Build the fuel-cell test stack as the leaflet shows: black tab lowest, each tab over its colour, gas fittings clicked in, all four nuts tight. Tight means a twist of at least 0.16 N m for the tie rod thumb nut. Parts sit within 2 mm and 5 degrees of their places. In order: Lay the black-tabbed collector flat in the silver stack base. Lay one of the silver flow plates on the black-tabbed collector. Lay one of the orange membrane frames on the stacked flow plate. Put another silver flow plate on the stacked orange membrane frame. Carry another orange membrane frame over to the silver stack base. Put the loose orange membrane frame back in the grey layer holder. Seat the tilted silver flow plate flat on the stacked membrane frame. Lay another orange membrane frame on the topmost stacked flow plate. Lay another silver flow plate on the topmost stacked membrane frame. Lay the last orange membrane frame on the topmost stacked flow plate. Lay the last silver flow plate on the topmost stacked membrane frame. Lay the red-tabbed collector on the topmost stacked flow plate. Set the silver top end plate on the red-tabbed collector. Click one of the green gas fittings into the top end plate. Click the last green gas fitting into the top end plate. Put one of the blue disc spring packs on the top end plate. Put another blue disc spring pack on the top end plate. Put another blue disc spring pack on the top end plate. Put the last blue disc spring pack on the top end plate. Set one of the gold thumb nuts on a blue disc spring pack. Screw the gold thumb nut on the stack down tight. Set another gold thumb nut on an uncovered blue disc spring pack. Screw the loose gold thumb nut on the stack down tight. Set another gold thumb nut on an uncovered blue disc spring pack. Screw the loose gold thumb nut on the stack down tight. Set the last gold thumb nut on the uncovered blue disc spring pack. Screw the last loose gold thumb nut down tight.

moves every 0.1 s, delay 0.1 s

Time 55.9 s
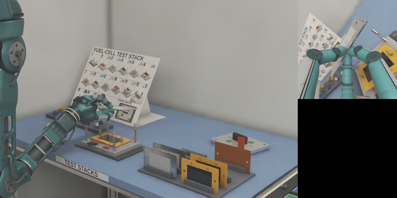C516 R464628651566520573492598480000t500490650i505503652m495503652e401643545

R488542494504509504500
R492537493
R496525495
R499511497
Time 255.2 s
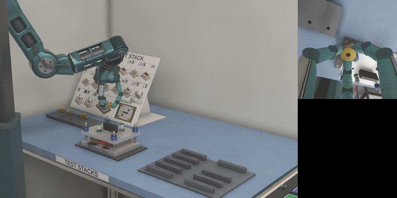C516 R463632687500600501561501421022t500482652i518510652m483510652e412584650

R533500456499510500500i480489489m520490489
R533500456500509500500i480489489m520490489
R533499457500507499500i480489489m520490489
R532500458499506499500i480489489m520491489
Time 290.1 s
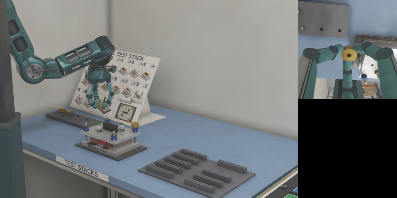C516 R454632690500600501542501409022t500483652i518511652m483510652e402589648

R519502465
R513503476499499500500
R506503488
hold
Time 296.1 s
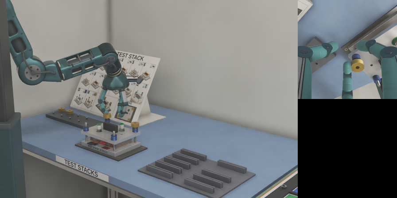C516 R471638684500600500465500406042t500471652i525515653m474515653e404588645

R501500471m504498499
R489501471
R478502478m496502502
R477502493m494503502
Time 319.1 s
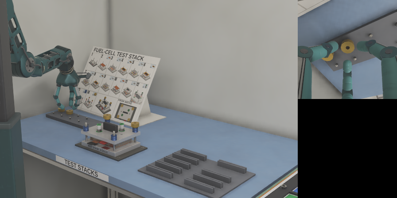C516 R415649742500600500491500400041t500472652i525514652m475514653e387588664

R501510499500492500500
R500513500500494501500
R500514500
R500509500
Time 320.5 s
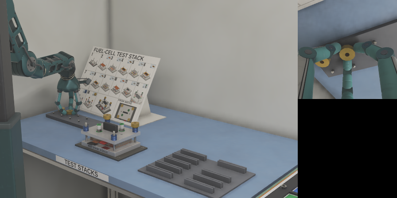C516 R415655742500600500499500400026t500478653i519511653m482510653e388587665

Rt500506497i492495496m509495496
Rt500512494i484491491m516491491
R500498500t500516492i480488488m521488487
R500488500
R501475499
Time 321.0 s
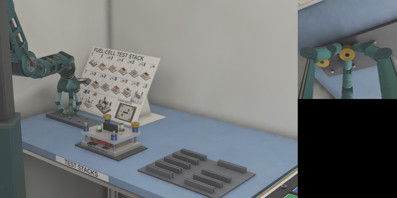C516 R415655742500600500499500400023t500480652i517510652m483510652e388587665

R502463495
R505457488
R512463475
R519474463
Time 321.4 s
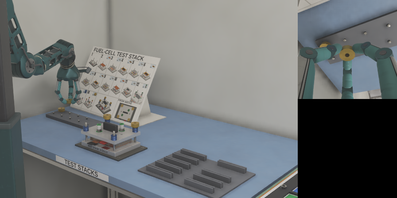C516 R417638738500600501499501400023t500480651i517510652m483510652e388589660

R522486456
R523494454
R523498453
R523500453
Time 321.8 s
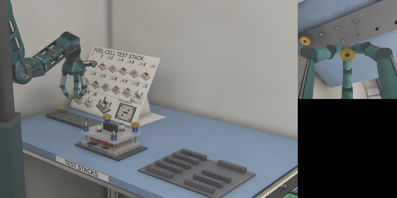C516 R427633719500600501499501400023t500480651i517510652m483510652e387592649

R523500453
R523500453
R523500453
R523500454
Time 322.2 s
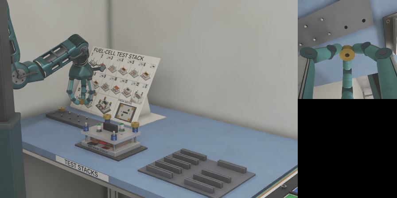C516 R436633701500600501499501400023t500480651i517510652m483510652e386593644

R523501454
R523500454
R523500454
R523500453499499499500
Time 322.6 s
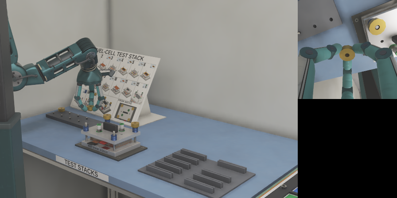C516 R446633681499600501499501400023t500480651i517510652m483510652e388593639

R523500453
R523500454499500500500
R523500454
R523499454
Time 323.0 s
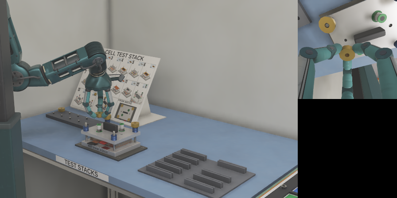C516 R457633660500600501500501400023t500480651i517510652m483510652e394592636

R523500454
R522500456
R517502465
R511503475
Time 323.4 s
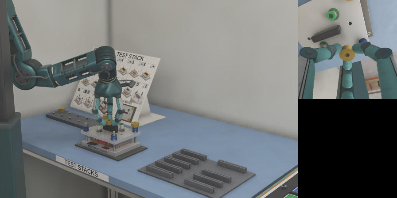C516 R469633638500600501500501400023t500480651i517510652m483510652e405588629

R506502487
hold
Rt500514494i482490490
hold
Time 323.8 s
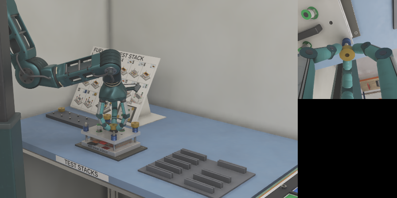C516 R471634633500600500500500400023t500480651i517510652m483510652e407588628

hold
hold
hold
R501500501
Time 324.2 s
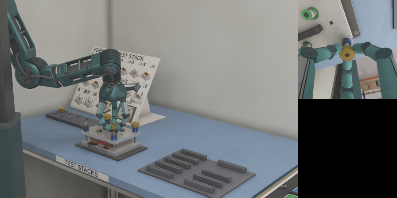C516 R471634634500600500500500400023t500480652i517510652m483510652e407588628

hold
hold
hold
R500502500500500501500
R500504500500500502500
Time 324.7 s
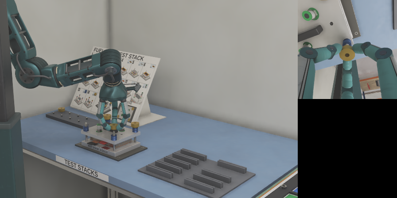C516 R471634634500600500500500400023t500480652i517510652m483510652e407587628

R500506500
R500507500
R500507500
R500506500
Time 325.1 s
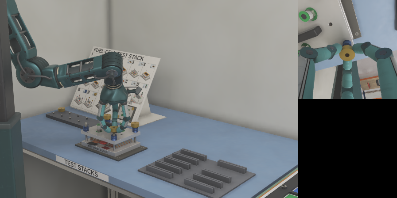C516 R471637634498600500500500400023t500480652i517510652m483510652e408587628

hold
R500501500
R500501500
hold
R500501500500504500500t500517492i478489487m524486484
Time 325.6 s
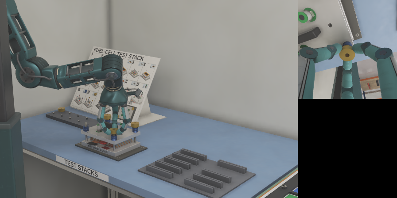C516 R471638634498600500500500400023t500480652i517510651m483510652e408587628

R500501500499523500500t500526485i468482476m534480473
R500501500499543500500t500528483i466481474m536479470
R500501500499552500500i466482474
R500500500499550500500t500521489i473486482m529483479
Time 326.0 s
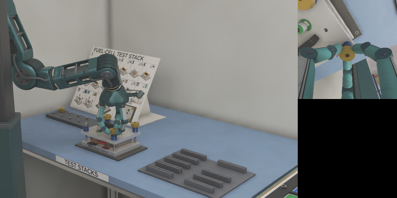C516 R471638634498600499467499406022t500481651i516509651m483510652e402589629

R500500500500532499500t500507497i490495495m511494495
Rt500499500i501500500m500500501
Rt500498500m499500500
Rt500498500i501501500m499501500
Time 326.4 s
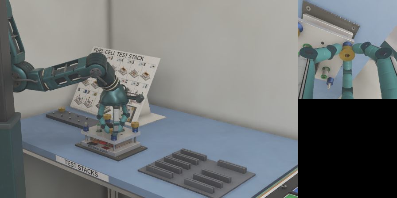C516 R471638634498600500427499432025t500479651i518510652m482510653e395592631

R500501501t500498500i501501500m499501499
Rt500494500i505503500m494503499
Ri507504500m493504499
Rt500496500m495503500
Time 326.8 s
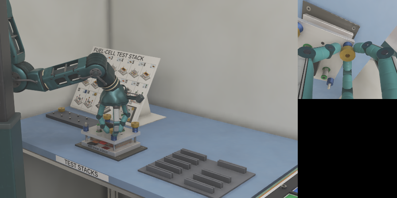C516 R471638634498600500427499432033t500475652i521512652m479512652e395592631

Rt500498501i503502501
R502499500
R511498502500501499500
R521497505500501498500
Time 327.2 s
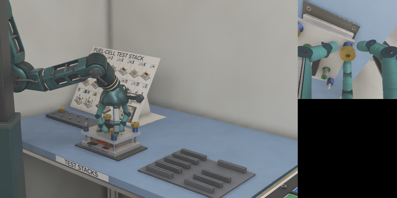C516 R472638634498600500427499432041t500471652i525515652m475514652e397591631

R525498505
R526499502
R520500492m507496499
R510500482m508495498
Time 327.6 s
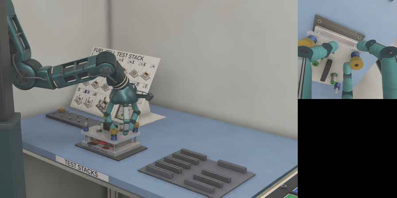C516 R481637637500600500426500432045t500471652i525514653m470518653e403589631

R495500475m506496499
R481501474
R473502484
R471502497m495503502
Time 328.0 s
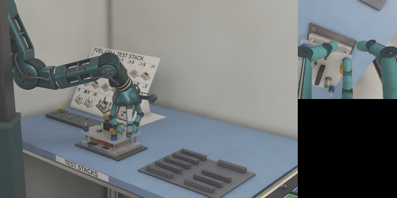C516 R480637627500600500426500433036t500471652i525514653m481511651e401590629

R481501511m494503502
R495501519
R508501520
R517500518
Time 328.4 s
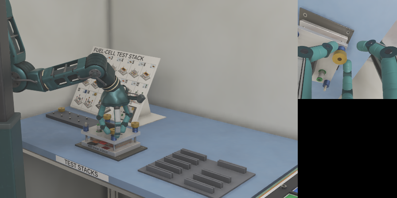C516 R473637631500600500426500432041t500471652i525514653m475514653e396591630

R523499512
R526499504m506497498
R520500492m508495497
R510500481m509495497
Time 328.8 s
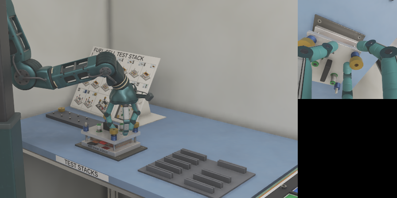C516 R482637636500600500427500432044t500471652i525514653m472516653e405589631

R495500475
R482501474
R474501484m497502501
R472502497m494503503
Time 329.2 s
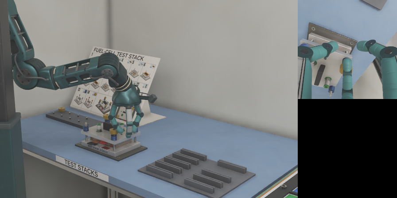C516 R480637627500600500426500433036t500471652i525514653m481511650e401590629

R482501510m494503503
R495501519m496503502
R507500521
R516500518
